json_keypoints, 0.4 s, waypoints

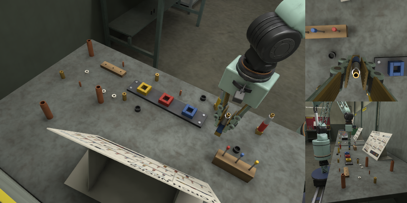R 308 -620 106, 0 0 -100, -43 -90 0, 21. Base. Camera 789 -774 699, -63 -14 -76, -28 96 6
{"arm": {"points": [308.1, -619.6, 225.6, 317.2, -601.3, 105.5, 299.7, -638.3, 105.6]}, "base": [0.0, 0.0, 0.000]}

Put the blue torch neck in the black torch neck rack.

{"arm": {"points": [253.5, -699.4, 238.4, 258.0, -690.2, 118.4, 249.4, -708.5, 118.4]}, "base": [0.0, 0.1, 0.000]}
